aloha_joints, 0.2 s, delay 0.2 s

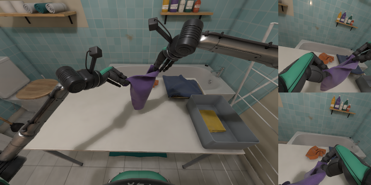R joints 99 49 -85 118 56 -76 103, 522 -78 335, 19 39 -90, 93 -37 4, 0, tips 13 38 123, 21 49 125, 6 52 127, -13 47 121, -28 49 109. L joints 26 40 -23 133 39 -68 82, 468 59 296, 17 -76 -63, -97 -23 1, 0, tips 13 -38 125, 22 -48 125, 5 -48 126, -12 -47 122, -28 -48 109. Torso joints 314. Base. Head 0 41. Camera 110 0 574, 71 0 -70, 0 -100 0
[0.459, 0.693, -0.403, 2.313, 0.684, -1.187, 1.434, 0.00, 0.013, -0.038, 0.125, 0.022, -0.048, 0.125, 0.005, -0.048, 0.126, -0.012, -0.047, 0.122, -0.028, -0.048, 0.109, 1.724, 0.853, -1.481, 2.054, 0.983, -1.319, 1.792, 0.00, 0.013, 0.038, 0.123, 0.021, 0.049, 0.125, 0.006, 0.052, 0.127, -0.013, 0.047, 0.121, -0.028, 0.049, 0.109, 0.314, 0.000, 0.000, 0.000, -0.001, 0.721]

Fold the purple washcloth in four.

[0.727, 0.675, -0.432, 2.186, 0.908, -1.351, 1.274, 0.00, 0.021, -0.083, 0.098, 0.018, -0.024, 0.111, 0.005, -0.034, 0.118, -0.012, -0.048, 0.122, -0.028, -0.049, 0.109, 1.606, 1.001, -1.457, 2.099, 0.987, -1.024, 1.719, 0.00, 0.022, 0.078, 0.100, 0.018, 0.024, 0.111, 0.005, 0.037, 0.119, -0.013, 0.047, 0.121, -0.028, 0.050, 0.109, 0.314, 0.000, 0.000, 0.000, -0.002, 0.722]
